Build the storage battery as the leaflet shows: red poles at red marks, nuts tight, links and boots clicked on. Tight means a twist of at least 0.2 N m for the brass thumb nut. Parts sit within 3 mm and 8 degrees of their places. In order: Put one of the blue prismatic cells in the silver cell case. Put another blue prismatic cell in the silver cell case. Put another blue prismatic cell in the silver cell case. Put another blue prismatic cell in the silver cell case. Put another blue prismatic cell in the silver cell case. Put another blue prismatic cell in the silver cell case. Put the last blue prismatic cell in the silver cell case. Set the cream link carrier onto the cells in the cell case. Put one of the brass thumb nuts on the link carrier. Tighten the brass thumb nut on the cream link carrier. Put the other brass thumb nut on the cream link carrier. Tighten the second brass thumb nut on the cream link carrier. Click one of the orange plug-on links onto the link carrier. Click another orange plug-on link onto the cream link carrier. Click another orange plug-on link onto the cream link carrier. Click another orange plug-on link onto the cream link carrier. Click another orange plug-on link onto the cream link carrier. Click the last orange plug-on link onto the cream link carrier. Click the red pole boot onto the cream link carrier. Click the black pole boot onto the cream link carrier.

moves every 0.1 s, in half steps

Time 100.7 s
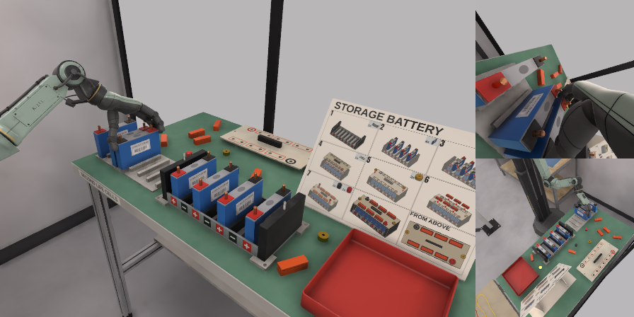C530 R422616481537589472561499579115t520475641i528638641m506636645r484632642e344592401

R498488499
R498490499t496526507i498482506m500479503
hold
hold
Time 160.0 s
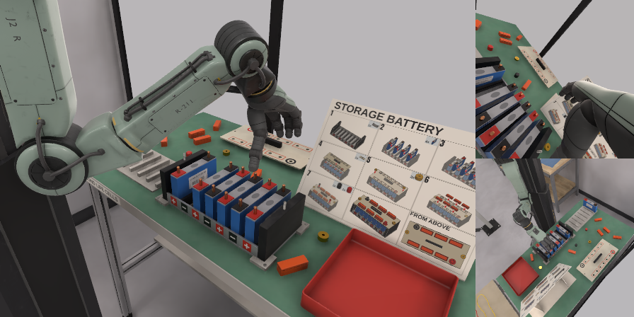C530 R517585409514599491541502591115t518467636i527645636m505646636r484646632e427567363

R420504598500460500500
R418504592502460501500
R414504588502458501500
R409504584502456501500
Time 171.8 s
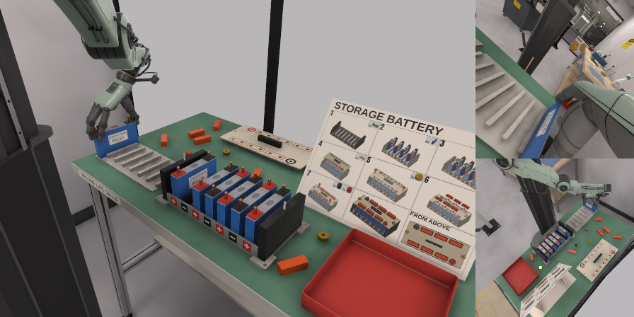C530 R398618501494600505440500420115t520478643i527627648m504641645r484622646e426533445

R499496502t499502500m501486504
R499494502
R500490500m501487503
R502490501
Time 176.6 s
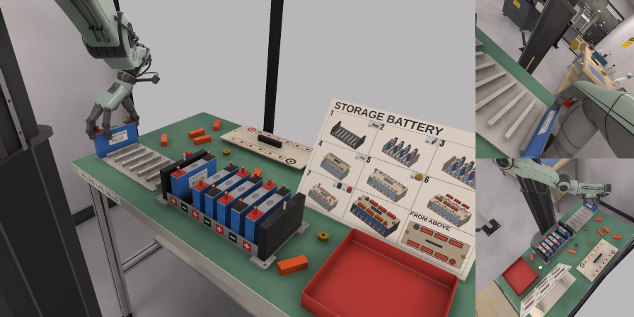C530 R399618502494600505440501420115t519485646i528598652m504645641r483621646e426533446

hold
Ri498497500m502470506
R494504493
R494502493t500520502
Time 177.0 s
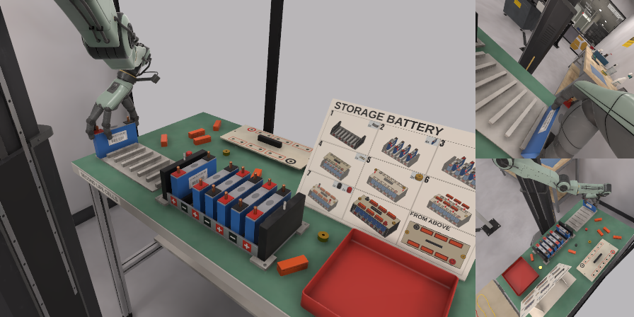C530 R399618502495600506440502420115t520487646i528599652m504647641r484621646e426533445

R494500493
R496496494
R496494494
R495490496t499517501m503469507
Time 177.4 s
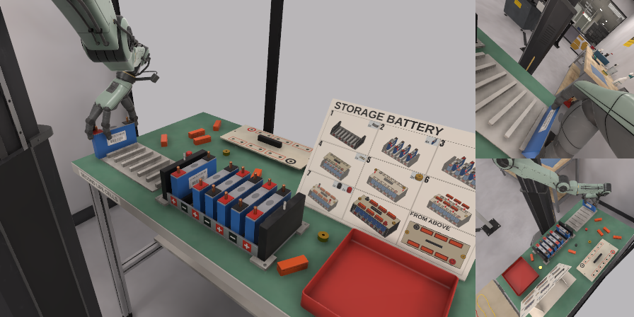C530 R399618501496600506440502420115t520488647i529600652m504650640r484621646e426535444

R495488496
R496486498t498516501m503465508
hold
hold
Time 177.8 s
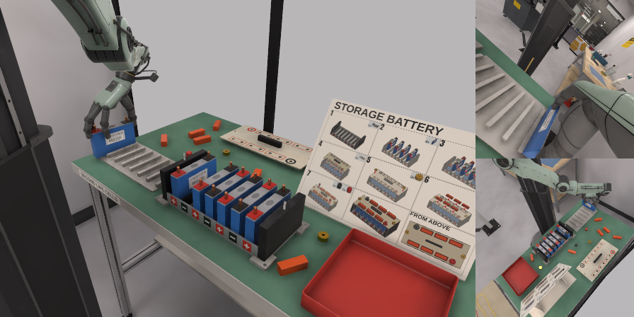C530 R398617501495600505440501420115t520490647i529600652m504650640r484621646e426535444

R500492500m503463508
hold
hold
R500492500
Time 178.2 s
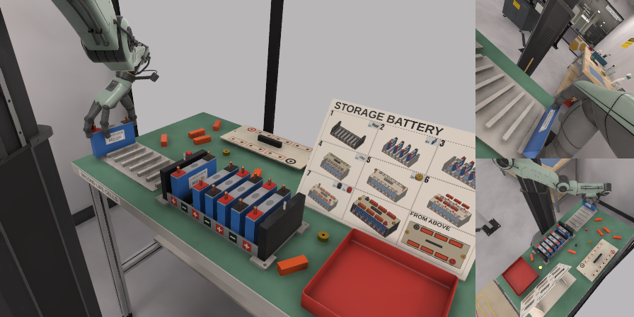C530 R398616501494600505440500420115t520490647i529600652m504650640r484621646e426535444

R500490500t498514501m504462508
R500490500
R500490500
R500490500
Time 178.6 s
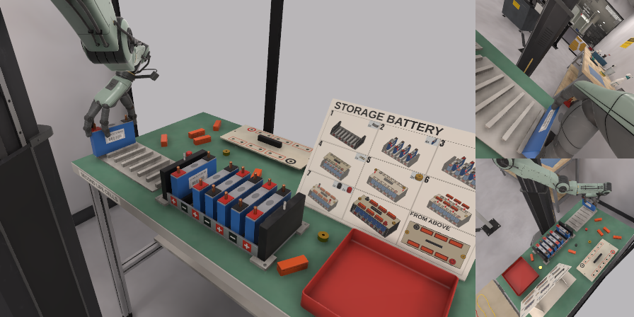C530 R398615501494600505439500420115t520489647i529600652m505650641r484621646e426535444

R500490500
Rm503461508
R498494499
Ri497496500m504460508
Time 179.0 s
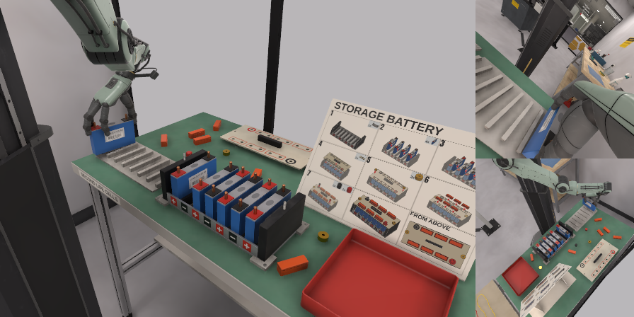C530 R398615501494600505439500421115t521489647i528599652m504650641r484621646e426536443

hold
R501496498
R501490498m505462508
R500484500
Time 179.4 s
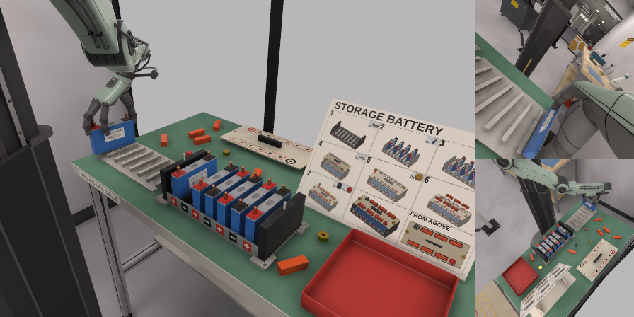C530 R398614501494600505438500421115t521489647i528599652m504650641r484621646e426536443

R500478500
R501476498t496515501m505461508
R501472498
R500476500
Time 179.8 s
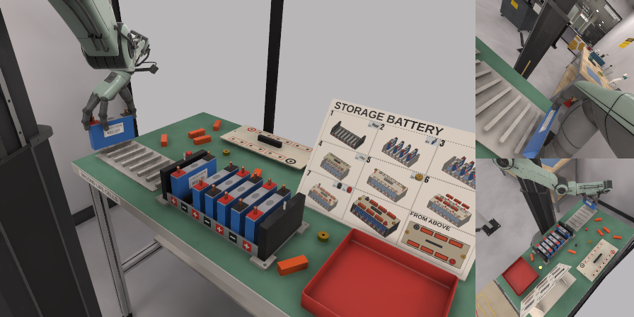C530 R398609501494600505438500421115t521489647i528599652m504650641r484621646e426538442

R498486499
hold
hold
hold
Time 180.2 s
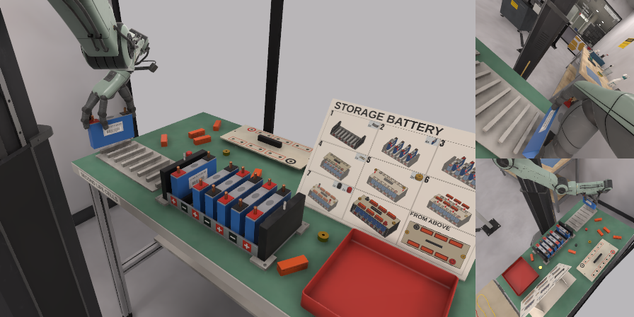C530 R398609501494600505438500421115t521489647i528599652m504650641r484621646e426538442

R506492496499512502500t495516501
R510490492499524502500
R516490483499538502500
R522486481500548500500i498497500m505462508
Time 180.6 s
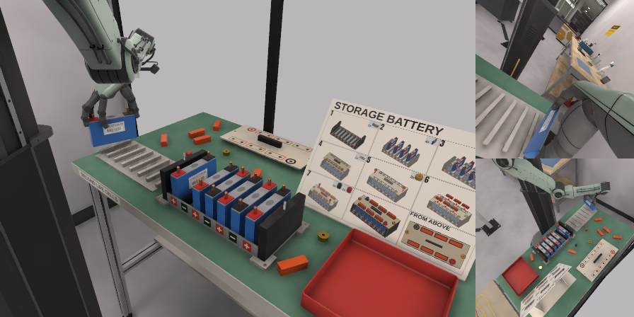C530 R401607499495600506422500437115t521489647i528599652m504650641r484621646e430545435

R525484479499554502500
R526482477499560502500
R531480475497562501500
R535476472499564502500
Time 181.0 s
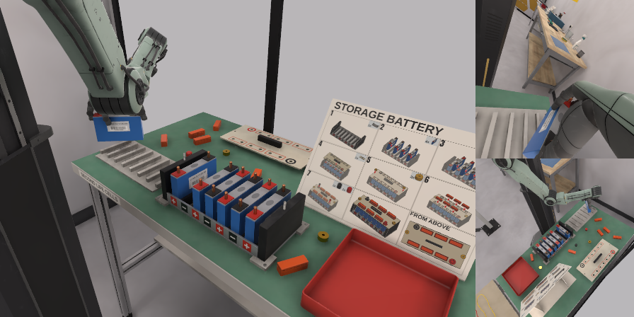C530 R406604495498600506404499473115t521489647i528600652m504650641r484621646e435557419

R541472468499564502500
R545468464499564502500
R551464460501564503500
R557462453499564502500
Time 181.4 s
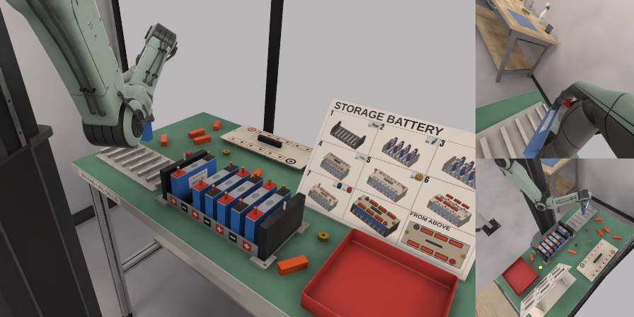C530 R418597486500600506405498530115t521489647i528599652m504650641r484620646e439567400

R559460452499564502500
R561460453500564500500
R564458452500564500500
R564458452500564500500
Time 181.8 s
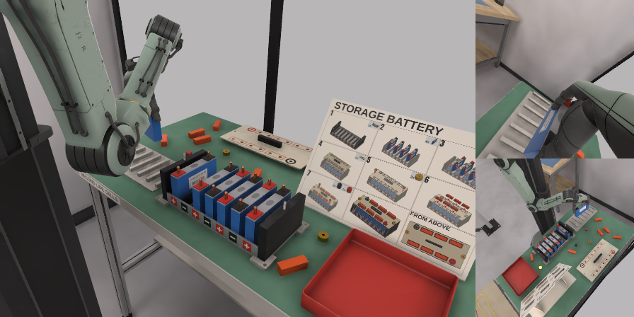C530 R432589476502600505431497573115t521489647i528599652m504650641r484620646e439571381

R566464453500564500500
R566470453500564500500
R566476451501564498500
R566482451501564498500
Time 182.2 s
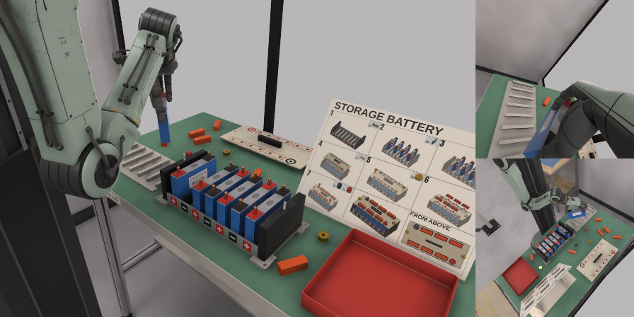C530 R447583465503600504475496597115t521489647i528599652m504650641r484620646e435573367

R565488450501562498500
R567490449501562498500
R571494447501560498500
R571496445502556496500
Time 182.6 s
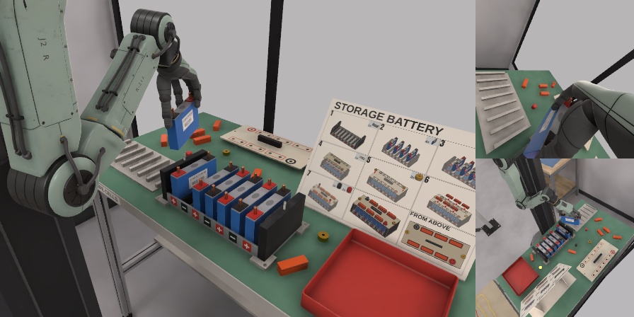C530 R461582454503600504517496598115t521489647i528599652m504650641r484620646e430572354

R570496444500548496500
R568496443499538497500
R558508441499532497500
R546524442500526496500
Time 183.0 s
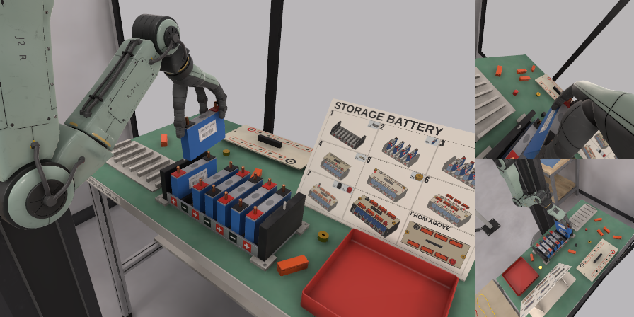C530 R475583441504600503548495588115t520489647i528599652m504650641r484620646e424570347

R527544451498518495500
R503560464497508497500
R489568475499502497500
R489570482
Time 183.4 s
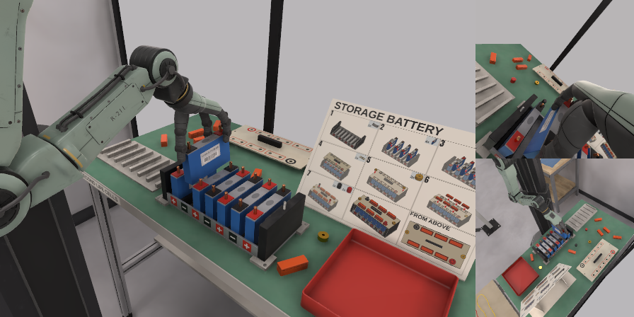C530 R478596433505600502555495583115t520489647i528599652m504650641r484620646e415566336

R491560487
R494546493
R496526498
hold
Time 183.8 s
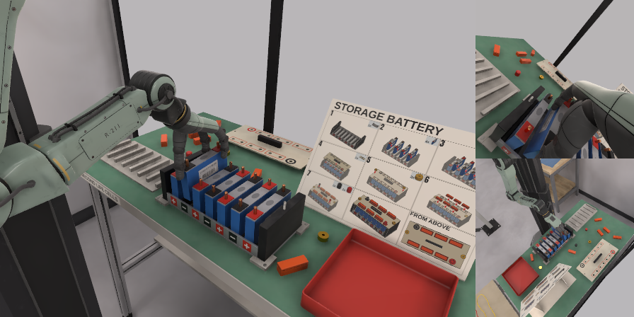C530 R476607431506600502555495583115t520489647i528599652m504650641r484620646e412564331

hold
R501496498
R500502500503500499500
R500510500504502500500
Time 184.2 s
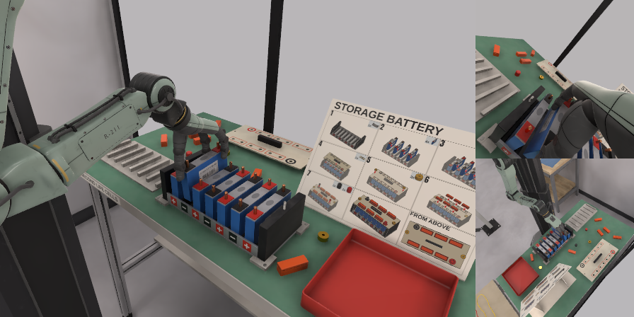C530 R476607431506600502555495583115t520489647i528599652m504650641r484620646e411564331

R500512500
R498510499
R497504497
R494502493
